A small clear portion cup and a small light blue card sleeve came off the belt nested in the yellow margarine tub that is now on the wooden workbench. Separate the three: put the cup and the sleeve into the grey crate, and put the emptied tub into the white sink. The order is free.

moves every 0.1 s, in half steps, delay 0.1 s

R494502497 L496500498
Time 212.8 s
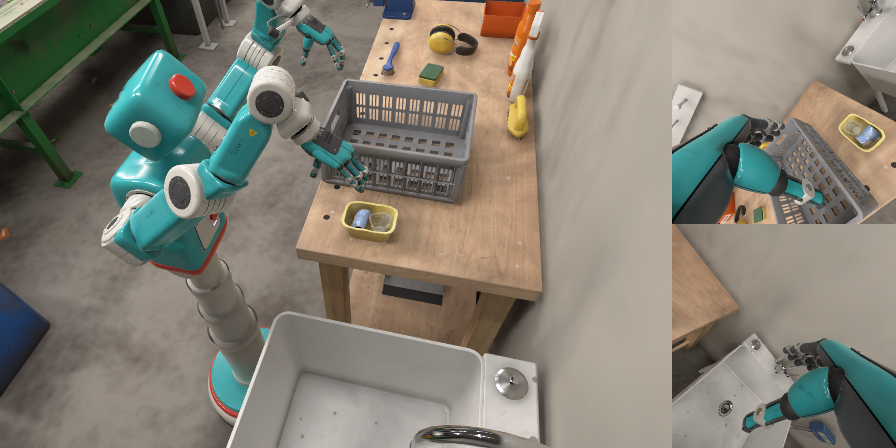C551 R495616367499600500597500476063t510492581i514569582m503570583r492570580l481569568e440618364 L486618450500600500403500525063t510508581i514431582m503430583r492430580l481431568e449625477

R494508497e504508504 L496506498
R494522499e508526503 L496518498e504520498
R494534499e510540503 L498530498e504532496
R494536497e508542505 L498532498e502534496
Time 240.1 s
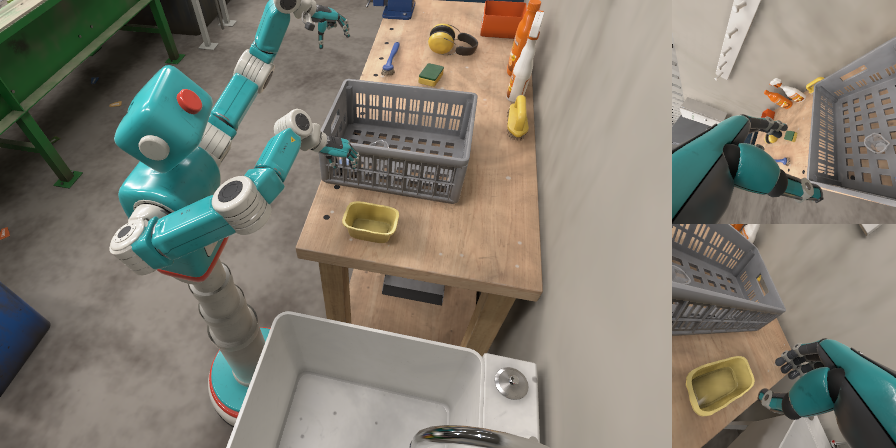C551 R495668431514599505597485517026t510513582i514549583m503549583r492549580l482551572e449641376 L492631500516598508411518457060t510504582i516435583m504434583r493473543l486474539e441643488

R496540498e511570507 L498538498e519546494
R496548498e511572507 L498548498e514554497
R496558498e512576505 L496558498e510562501
R496554498500500500500e510572505 L494554497e510558499
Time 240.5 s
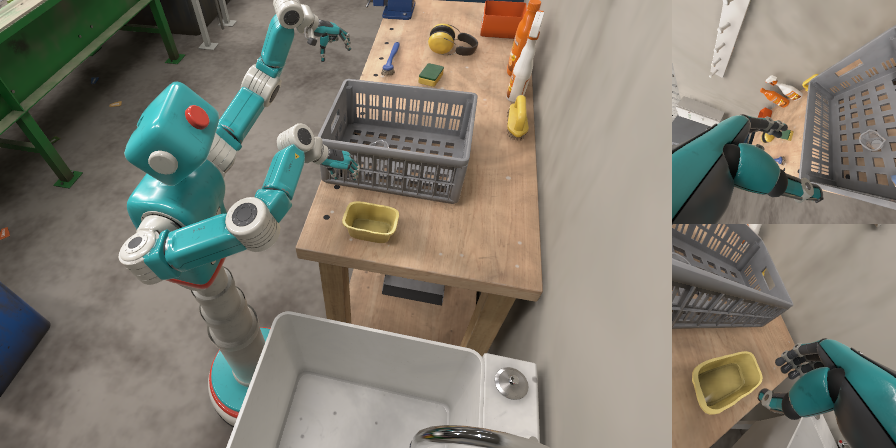C551 R495678430514599505597486517026t510513582i514549583m503549583r492549580l482551572e452655376 L492641500516598508411518457060t510504582i516435583m504434583r493473543l486474539e443652488

R496546498e507562507 L496544498e512550495
R496544498e505560506 L496542498e512548495
R496544498e505560506 L496542498e512548495
R496544498e505560506 L496544498e510548497
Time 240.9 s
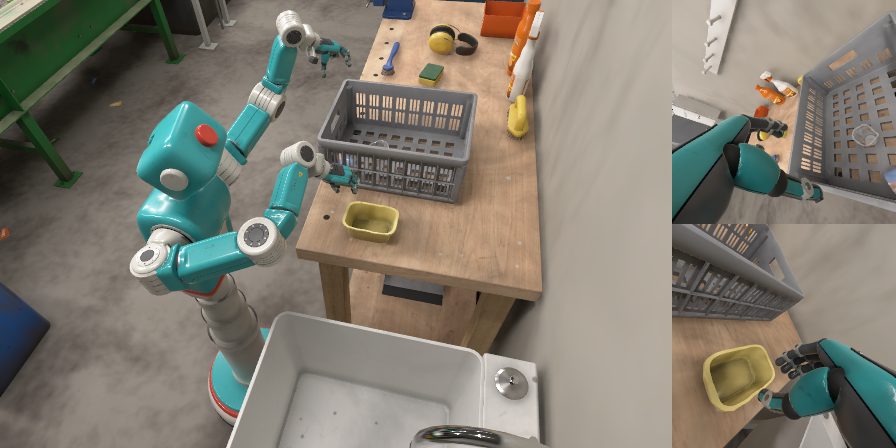C551 R495689430514599505597486517026t510513582i514549583m503549583r492549580l482551572e454669376 L492652500516598508411518457060t510504582i516435583m504434583r493473543l486474539e445664488

R496542498e505556508 L496542498e508544497
R496542498e505558508 L496542498e506544499
R496540498e505558508 L496540498e504542498
R496542498e505560508 L496542498e502544500
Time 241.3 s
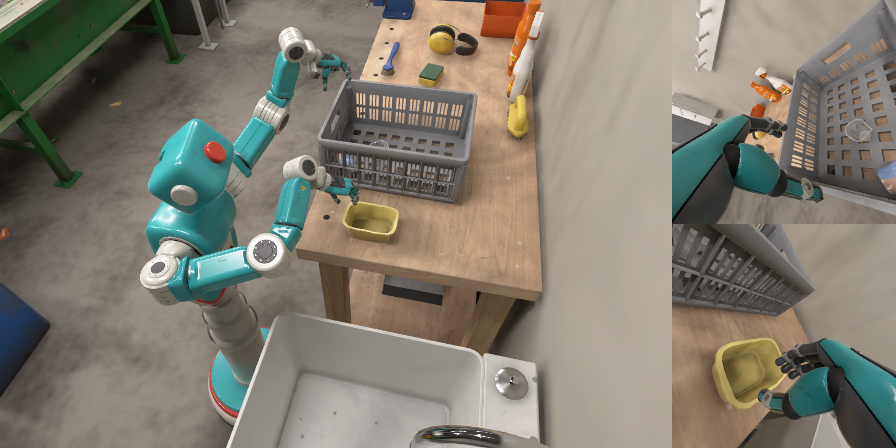C551 R495698430514599505597486517026t510513582i514549583m503549583r492549580l482551572e455682377 L492661500516598508411518457060t510504582i516435583m504434583r493473543l486474539e447675487

R494540497e505558510 L496540498e504542498
R494530499e503552512 L496530498e508534495
R496516500e501538514 L494516497e506518495
R496504498e499520508 L494504497
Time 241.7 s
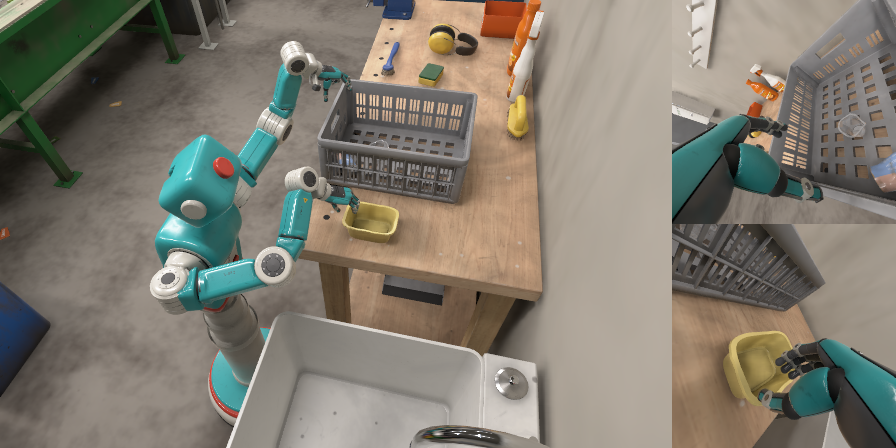C551 R495706431514599505597486517026t510513582i514549583m503549583r492549580l482551572e456694378 L492669500516598508411518457060t510504582i516435583m504434583r493473543l486474539e447683487

Re499504506
hold
hold
hold
R496522500
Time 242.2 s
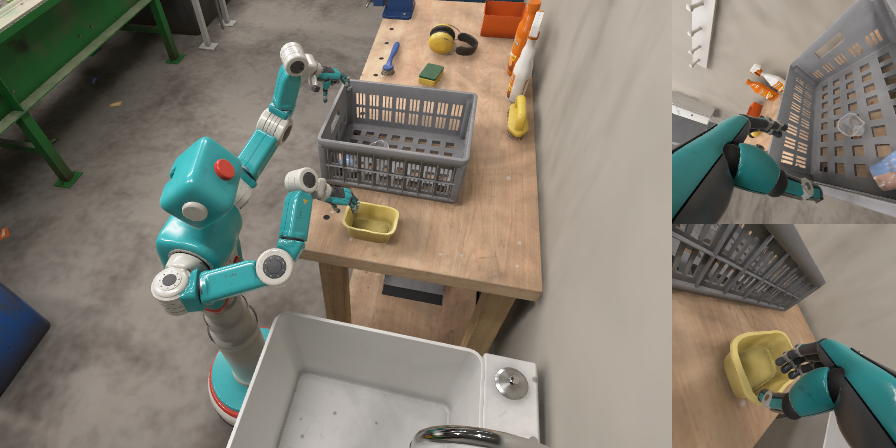C551 R495706430514599505597486517026t510513582i514549583m503549583r492549580l482551572e456696379 L492669500516598508411518457060t510504582i516435583m504434583r493473543l486474539e447684487

R496544502498498500500e503514494
R496548500e503510490
R498542498500500500500e501506486
R498536498e501504490
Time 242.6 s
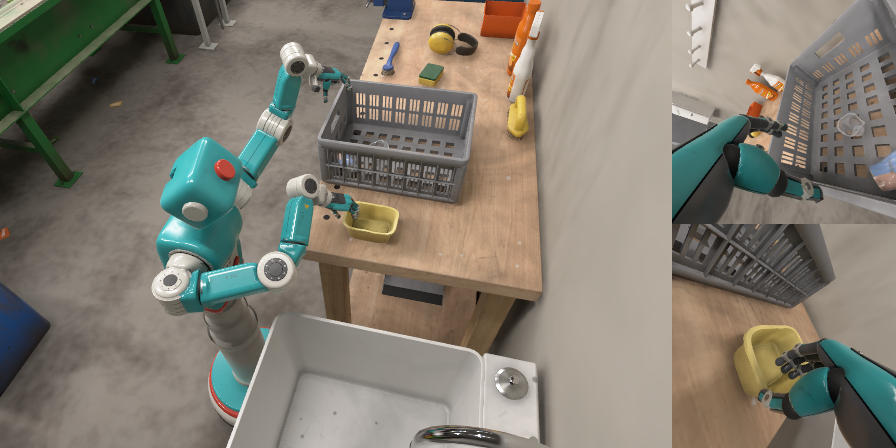C551 R495713431514599504597486518026t510513582i514549583m503549583r492549580l482551572e456698377 L492669500516598508411518457060t510504582i516435583m504434583r493473543l486474539e447684487

R500530496e501502492
R498518498e500500498
hold
R496500498
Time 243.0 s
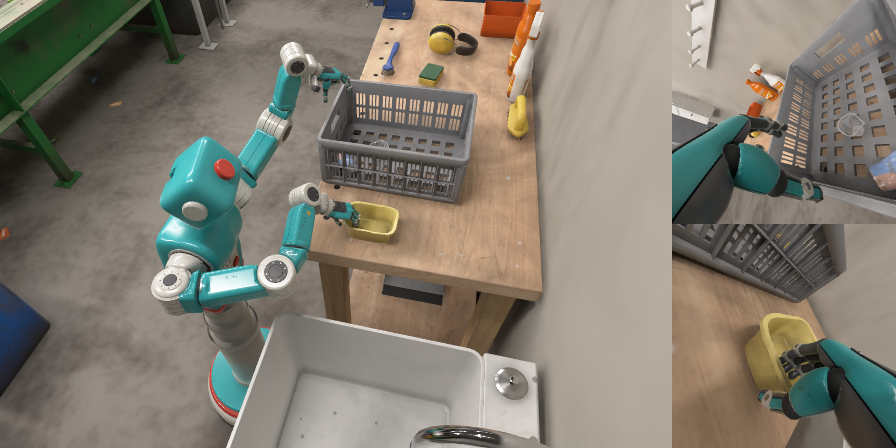C551 R495720431514599504597486518026t510513582i514549583m503549583r492549580l482551572e457699375 L492669500516598508411518457060t510504582i516435583m504434583r493473543l486474539e447684487

hold
Rt500505500i500495500m500495500r500495500l500496500
hold
Rt500505500i500495500m500494500r500494500l500496500
Rt500505500i500495500m500494500r500494500l500496500
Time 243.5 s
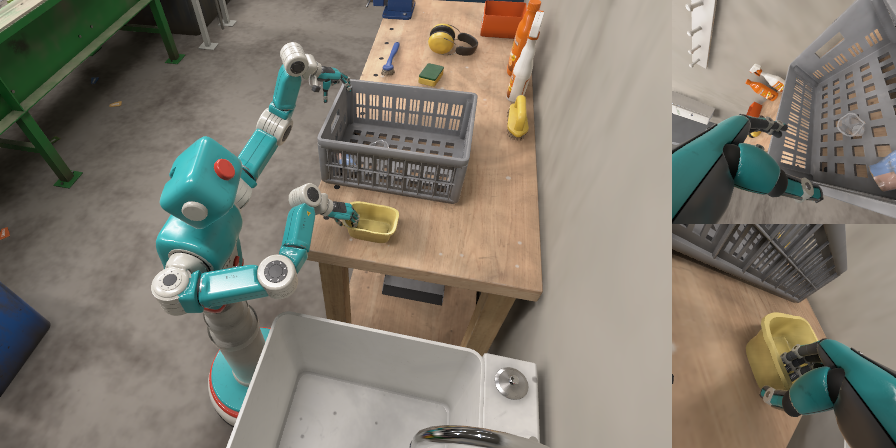C551 R495720431513599504597486518018t510517582i514545583m503545583r492545581l482547572e457699375 L492669500516598508411518457060t510504582i516435583m504434583r493473543l486474539e447684487

Rt500504500i500495500m500494500r500494500l500495500
Rt500504500i500495500m500494500r500494500l500495500
Rt500505500i500495500m500494500r500494500l500494500
Rt500501500i500499500m500494500r500494500l500494500
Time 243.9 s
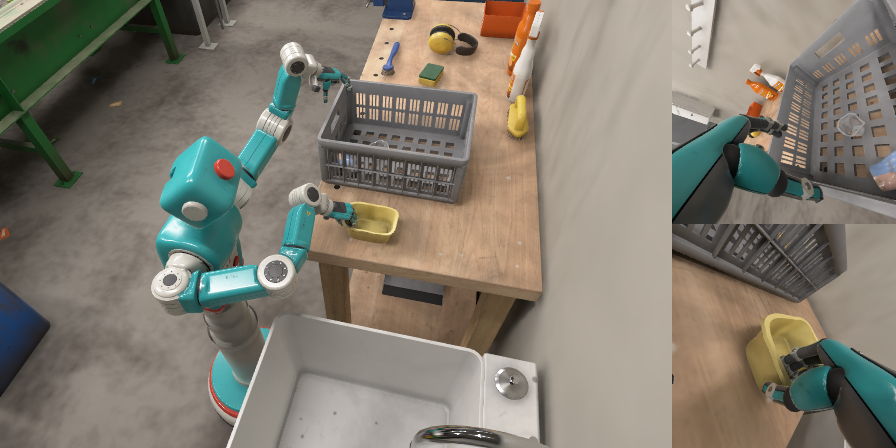C551 R495720431513599504597486518009t510520583i514540583m503538583r492538581l482542572e457699375 L492669500516598508411518457060t510504582i516435583m504434583r493473543l486474539e447684487

Rt500505499i500497499m500498499r500495500l500492500
Rt501514495i500493497m500497498
Rt502522491i499489496m500496497l500498500
Rt502524489i499488495m501495497l500499500
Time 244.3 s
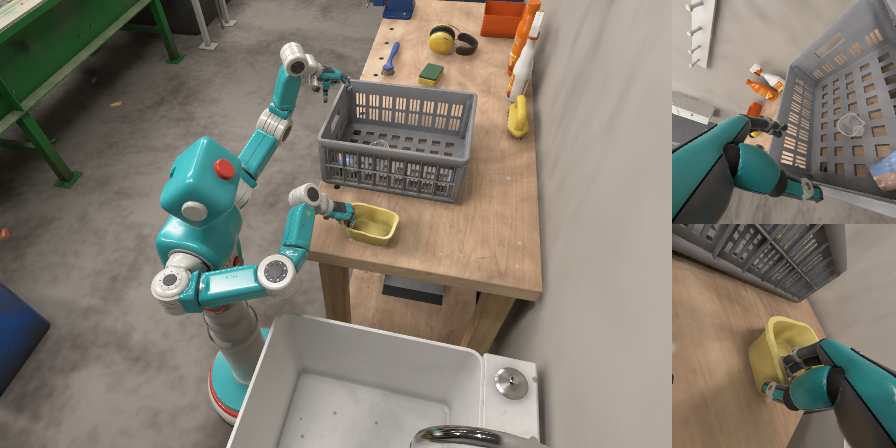C551 R495720431514599504597486518007t511521583i514539583m502536583r492533581l482535573e457699375 L492669500516598508411518457060t510504582i516435583m504434583r493473543l486474539e447684487

R498496498i499487495m501494497r500499500
R498478498t500522490e500478504
R496458496i500486494r500498499l499498499e498462500
R495446486t499521490e497452494 Le502502498
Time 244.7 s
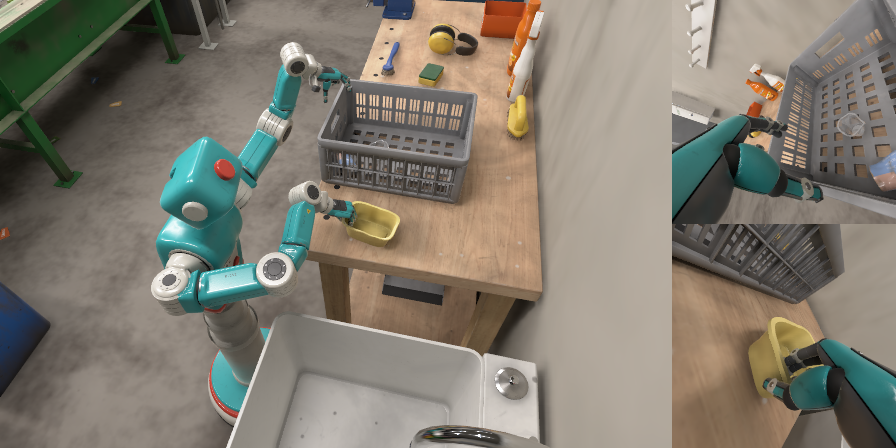C551 R495717431514599504597486518005t512523582i513540583m503536583r492533581l482536573e457697375 L492669500516598508411518457060t510504582i516435583m504434583r493473543l486474539e447684487

R496444476e495448486
R496448472e494452481
R496454472e492460479
R496472480t498520490i502485493m500493496l499500500e495478488
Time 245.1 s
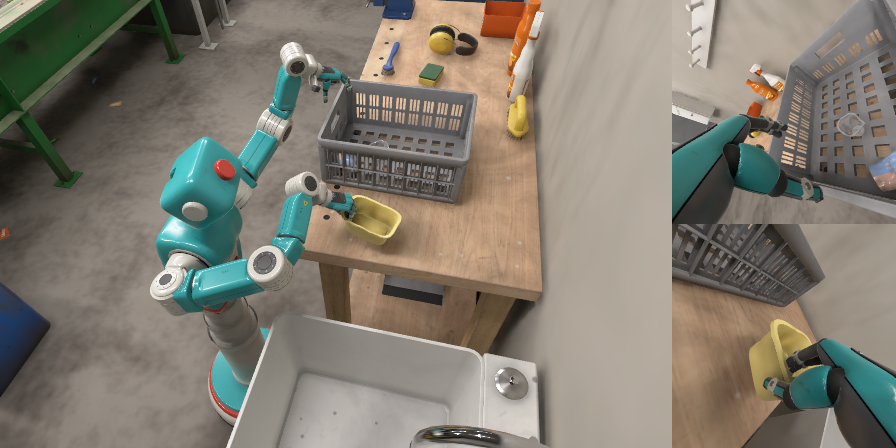C551 R495706426514599504597486518004t512524582i511540583m503536583r491532580l482534572e456686372 L492669500516598508411518457060t510504582i516435583m504434583r493473543l486474539e447684487

Re498494498
Rt497520490r501497498
Ri496491496m500496498r501497499
Ri495494498m500498499l496499500
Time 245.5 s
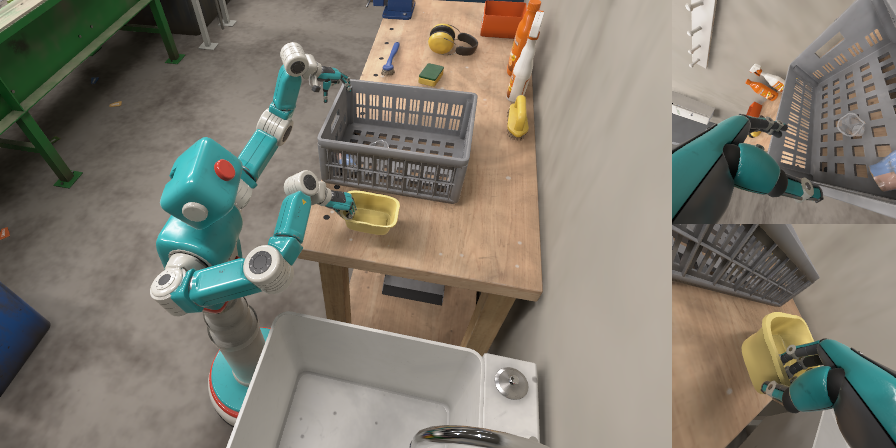C551 R495704424513599504597486518005t511519582i518535582m503534582r492532580l484536573e455683370 L492669500516598508411518457060t510504582i516435583m504434583r493473543l486474539e447684487

hold
R495500488502506502500i498491496m501496498r501496498
R493500467504518504500i499487494m501494497l497499500e498490482
R491498445504528504500e493478467
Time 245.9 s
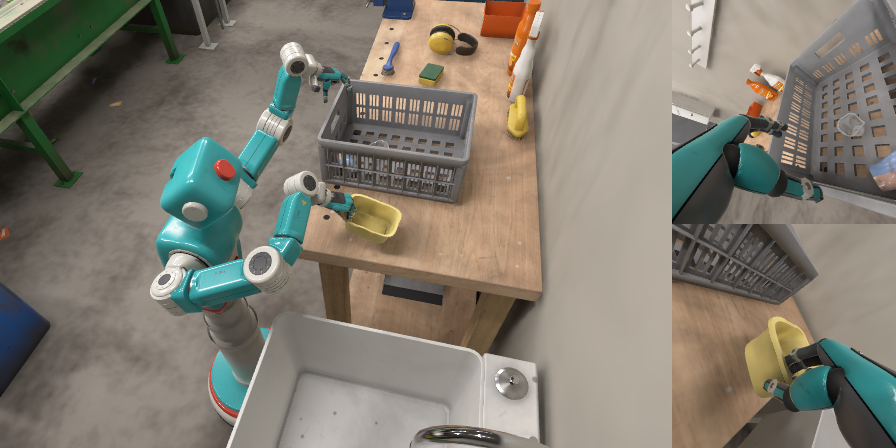C551 R495704423512599504598487515005t511522582i514539583m502536583r492532581l482536573e455683369 L492669500516598508411518457060t510504582i516435583m504434583r493473543l486474539e447684487

R488498431503534506500e487472459
R488500427503536508500e488482457
R488500427505538508500e491492461
R488500427505538508500
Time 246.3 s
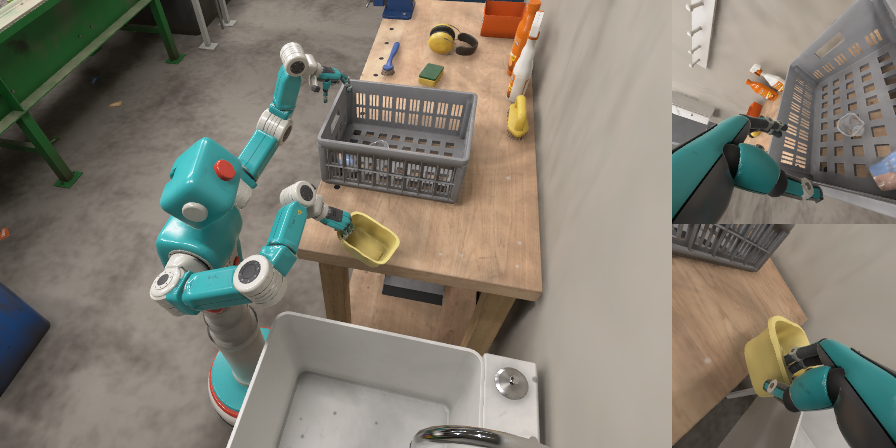C551 R493704408508600505599492489005t511522582i515539583m503536583r492532581l482536573e453678360 L492669500516598508411518457060t510504582i516435583m504434583r493473543l486474539e447684487

R486500425503538506500
R486502425503538506500
R488502427503538508500
R488504427503538508500
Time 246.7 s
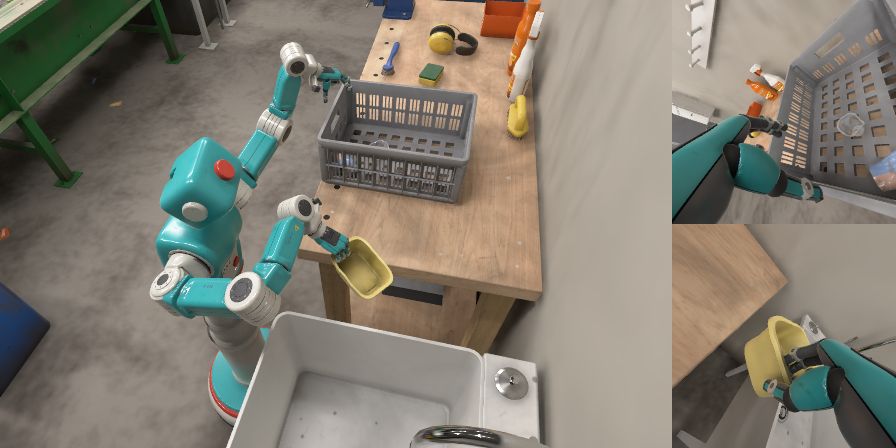C551 R491704393505600506592498461005t511522582i515539583m503536583r492532581l482536573e450678350 L492669500516598508411518457060t510504582i516435583m504434583r493473543l486474539e447684487

R488504427505536508500
R488504425505536508500e479496464
R486504425503538508500e475490466
R486504427503538506500t497521491m500495498l497498500e475488470
